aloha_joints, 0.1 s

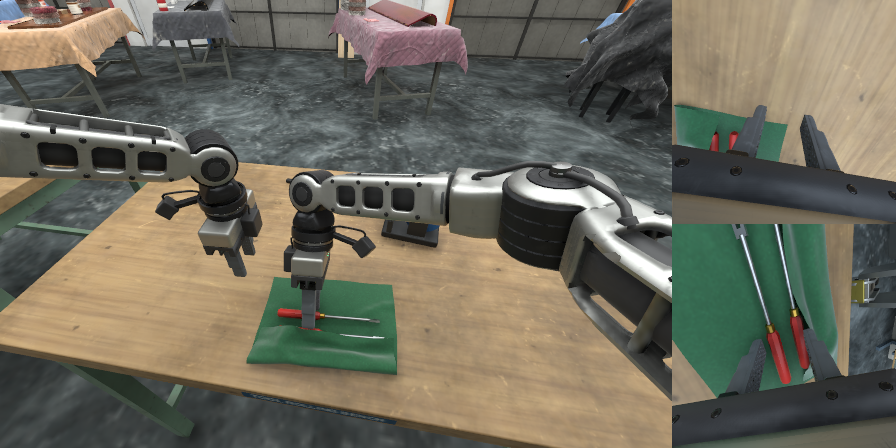R joints 80 -2 -102 63 111 -85 -25, 378 58 876, -45 3 -89, -89 4 45, 44. L joints 102 40 -119 99 96 -68 -37, 453 187 918, 0 0 -100, 100 -6 0, 40. Torso joints 440. Base. Camera 123 4 1319, 73 3 -68, 5 -100 0
[1.775, 0.693, -2.072, 1.732, 1.678, -1.182, -0.650, 0.36, 1.395, -0.027, -1.777, 1.103, 1.937, -1.491, -0.439, 0.40, 0.440, 0.000, 0.000, 0.000]

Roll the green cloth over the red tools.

[1.775, 0.692, -2.072, 1.733, 1.678, -1.182, -0.649, 0.36, 1.392, -0.023, -1.774, 1.128, 1.945, -1.500, -0.416, 0.40, 0.440, 0.000, 0.000, 0.000]
